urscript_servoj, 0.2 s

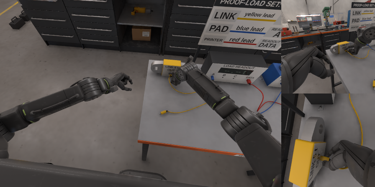R joints 48 17 -55 59 38 -55 156, 681 -102 891, 64 61 -47, -4 -58 -82, 2, tips 13 29 104, 14 50 105, 5 38 53, -9 36 47, -18 35 42. L joints 32 53 -57 117 25 -34 79, 501 103 985, 14 -62 -78, -98 1 -18, 11, tips 12 -23 104, 12 -56 105, 6 -36 62, -8 -34 56, -18 -33 50. Torso joints 828. Base. Head 7 56. Camera 125 10 1487, 56 7 -83, 12 -99 0
servoj([0.8382, 0.3026, -0.9603, 1.0292, 0.6566, -0.9571, 2.7156]) # right
rq_move(247) # right
set_thumb([0.013, 0.029, 0.104]) # right
set_index([0.014, 0.050, 0.105]) # right
set_middle([0.005, 0.038, 0.053]) # right
set_ring([-0.009, 0.036, 0.047]) # right
set_little([-0.018, 0.035, 0.042]) # right
servoj([0.5531, 0.9283, -0.9937, 2.0348, 0.4359, -0.5979, 1.3866]) # left
rq_move(221) # left
set_thumb([0.012, -0.023, 0.104]) # left
set_index([0.012, -0.056, 0.105]) # left
set_middle([0.006, -0.036, 0.062]) # left
set_ring([-0.008, -0.034, 0.056]) # left
set_little([-0.018, -0.033, 0.050]) # left
set_torso([0.828])
set_base([0.000, 0.000, 0.0000])
set_head([0.1193, 0.9700])

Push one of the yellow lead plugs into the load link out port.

servoj([0.8289, 0.3127, -0.9593, 1.0508, 0.6505, -0.9605, 2.7255]) # right
rq_move(255) # right
set_thumb([0.017, 0.037, 0.101]) # right
set_index([0.015, 0.040, 0.101]) # right
set_ring([-0.009, 0.036, 0.046]) # right
servoj([0.5502, 0.9301, -0.9917, 2.0398, 0.4323, -0.6000, 1.3892]) # left
rq_move(220) # left
set_middle([0.005, -0.037, 0.062]) # left
set_ring([-0.008, -0.034, 0.055]) # left
set_base([0.000, 0.000, -0.0002])
